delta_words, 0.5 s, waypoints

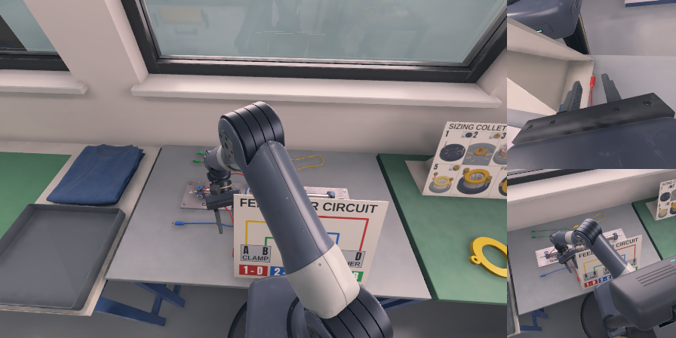R -80 673 300, 17 65 -75, -96 -7 -27, 40. Base. Camera 781, 0 78 63, 100 0 0

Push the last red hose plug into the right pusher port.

R right 2 down 52 near 19 tipnear 3 cw 15 tipright 4 B500500500
